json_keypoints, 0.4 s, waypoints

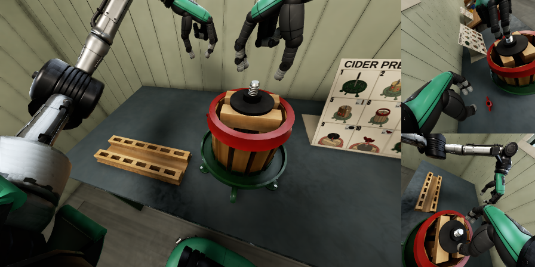R 473 43 345, 1 0 -100, 39 92 1, 61, tips 15 9 124, 24 84 126, 6 85 126, -10 40 66, -21 39 60. L 609 230 320, 0 0 -100, -43 90 0, 30, tips 15 -22 124, 24 -67 125, 6 -67 125, -10 -41 60, -21 -40 54. Base. Camera 178 35 465, 60 32 -74, 38 -92 -9
{"right": {"points": [471.6, 42.5, 464.9, 457.0, 5.9, 344.6, 488.4, 80.3, 345.2], "thumb": [15.0, 8.9, 124.5], "index": [24.0, 84.5, 125.7], "middle": [5.9, 84.6, 125.7], "ring": [-9.9, 40.2, 65.9], "little": [-21.3, 38.8, 59.6]}, "left": {"points": [608.5, 229.5, 440.1, 597.8, 252.7, 320.2, 619.5, 207.3, 320.1], "thumb": [14.8, -21.8, 124.0], "index": [24.1, -67.3, 125.1], "middle": [6.3, -67.1, 125.0], "ring": [-9.8, -40.7, 59.8], "little": [-21.2, -39.6, 54.5]}, "base": [0.0, 0.0, 0.000]}

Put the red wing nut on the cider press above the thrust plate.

{"right": {"points": [480.0, 6.1, 469.2, 465.0, -30.8, 348.9, 496.5, 44.0, 349.4], "thumb": [14.9, 8.1, 124.4], "index": [23.9, 85.2, 125.7], "middle": [5.8, 85.0, 125.7], "ring": [-9.9, 40.2, 65.8], "little": [-21.0, 39.0, 58.8]}, "left": {"points": [620.8, 227.4, 420.6, 596.3, 258.3, 300.7, 645.0, 197.6, 300.4], "thumb": [14.8, -10.9, 124.0], "index": [24.1, -82.9, 125.1], "middle": [6.4, -82.7, 125.0], "ring": [-9.8, -40.4, 64.0], "little": [-21.4, -39.1, 58.9]}, "base": [-0.3, -0.2, -0.001]}
